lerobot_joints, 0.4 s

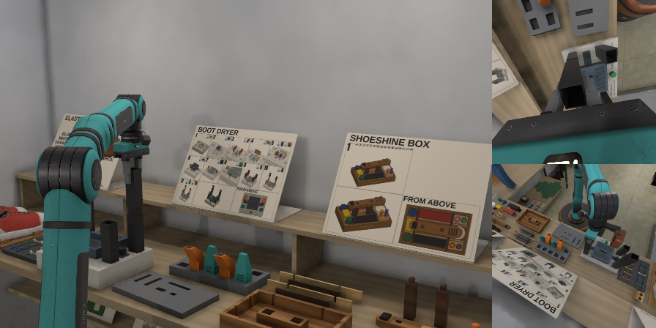R joints -13 11 74 0 95 -58, 743 156 1082, 0 0 -100, -94 33 0, 33. Camera -790 -626 1461, 95 25 -19, 26 -97 0
{"j1.pos": -12.9, "j2.pos": 10.7, "j3.pos": 74.2, "j4.pos": -0.1, "j5.pos": 95.1, "j6.pos": -57.7, "grip.pos": 30}

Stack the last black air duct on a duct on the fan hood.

{"j1.pos": -12.9, "j2.pos": 10.6, "j3.pos": 75.0, "j4.pos": -0.1, "j5.pos": 94.4, "j6.pos": -57.6, "grip.pos": 0}
